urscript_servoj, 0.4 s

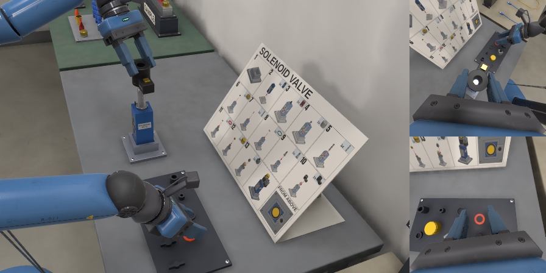R joints 4 -5 83 12 -39 162, 528 -219 51, 64 8 -76, 12 -99 0, 44. L joints 3 9 103 38 -96 118, 533 102 253, 23 -60 -77, -93 -36 0, 43. Torso joints 845. Base. Camera 284 -674 709, 38 68 -63, 90 -44 7
servoj([0.0702, -0.0926, 1.4526, 0.2009, -0.6785, 2.8360]) # right
rq_move(134) # right
servoj([0.0493, 0.1619, 1.8027, 0.6613, -1.6818, 2.0630]) # left
rq_move(138) # left
set_torso([0.845])
set_base([0.000, 0.000, 0.0000])

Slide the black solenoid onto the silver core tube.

servoj([0.0510, 0.1539, 1.7859, 0.6620, -1.6626, 2.0467]) # left
rq_move(166) # left
set_base([0.000, 0.000, 0.0001])
